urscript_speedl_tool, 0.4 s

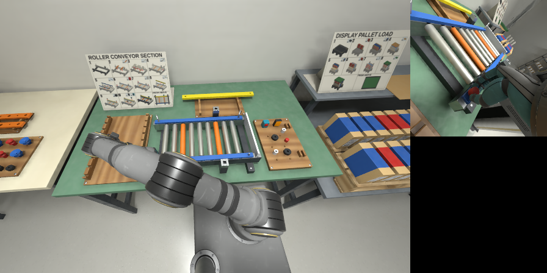R -218 566 272, 0 100 1, 97 -1 25, 10, tips 11 28 104, 19 51 105, 5 50 105. Base. Camera 1466, 0 82 57, 100 0 0

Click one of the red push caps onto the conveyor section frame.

speedl(in_tool([0.002, 0.002, -0.005, 0.00, 0.00, 0.00]), a=5)
rq_move(218)
set_thumb([-0.004, -0.051, 0.017])
set_index([0.004, 0.028, 0.009])
set_middle([0.001, 0.027, 0.010])
set_base([0.000, 0.000, 0.000])
